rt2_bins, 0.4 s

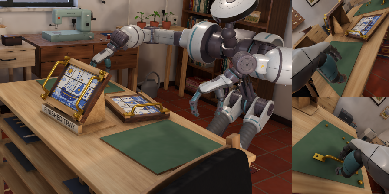R 545 -570 39, 0 0 -100, 93 -38 0, 35, tips 21 30 153, 30 86 155, 6 86 154. L 679 257 121, 0 0 -100, -71 70 0, 66, tips 21 -15 153, 30 -101 155, 5 -101 154. Base. Camera 1997 1104 693, -70 -63 -32, -69 72 8

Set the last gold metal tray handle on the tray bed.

0 128 128 128 128 128 128 210 128 134 128 128 120 127 128 122 128 128 128 128 128 128 128 114 128 128 128 128 128 128 128 128 128 128 128 128
